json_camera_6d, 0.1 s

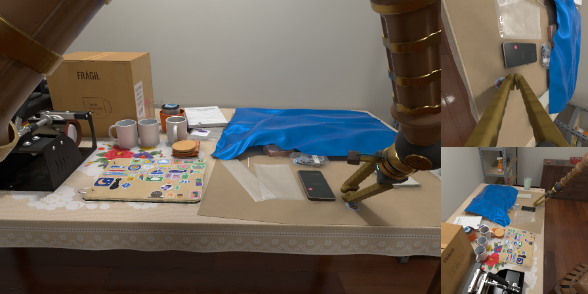R 362 126 794, 0 42 91, 1 -91 42, 0. Camera 462, 1 -91 -41
{"arm": {"position": [0.362, 0.126, 0.794], "rotation": [-1.000, -0.012, 0.002, 0.012, -0.910, 0.416], "gripper": 0.000}}

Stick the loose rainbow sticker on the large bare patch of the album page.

{"arm": {"position": [0.361, 0.132, 0.791], "rotation": [-1.000, -0.014, 0.001, 0.013, -0.908, 0.419], "gripper": 0.000}}
